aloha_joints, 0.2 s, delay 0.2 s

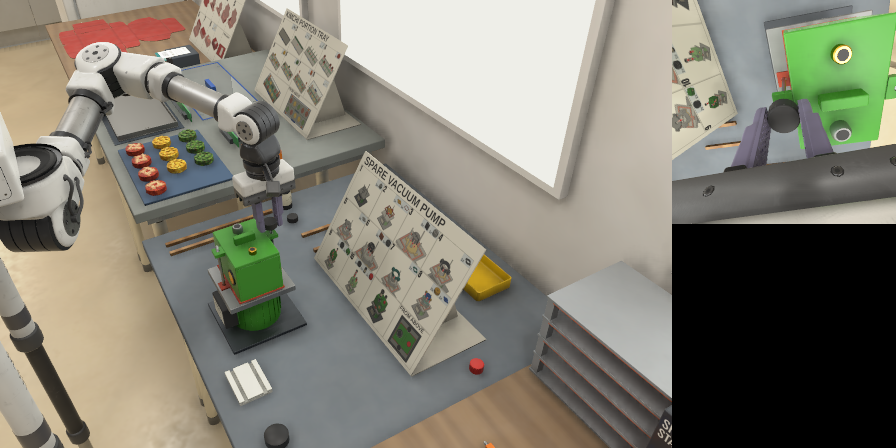R joints -62 108 87 124 73 82 -155, 632 -14 240, 0 0 -100, -100 -7 0, 29. Torso joints 688. Base. Camera 312 -935 953, 36 71 -60, 88 -48 -3
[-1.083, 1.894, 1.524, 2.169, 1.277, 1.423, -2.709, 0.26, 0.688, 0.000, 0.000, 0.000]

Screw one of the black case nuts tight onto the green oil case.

[-1.080, 1.889, 1.537, 2.171, 1.289, 1.415, -2.712, 0.00, 0.688, 0.000, 0.000, 0.000]
